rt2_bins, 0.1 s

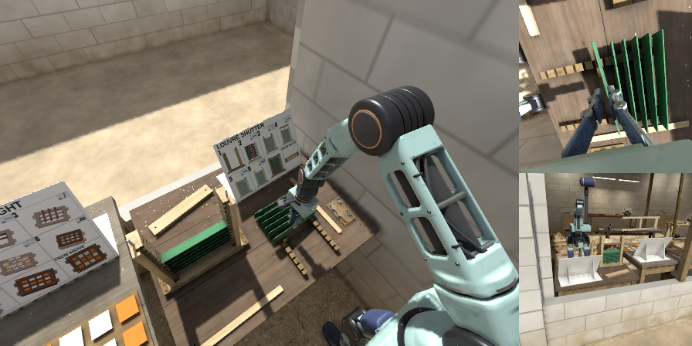R 478 -60 108, -1 8 -100, 100 5 -1, 12. Base. Camera 225 285 948, 50 -34 -79, -55 -83 1

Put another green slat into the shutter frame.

0 127 128 128 128 128 128 233 128 128 128
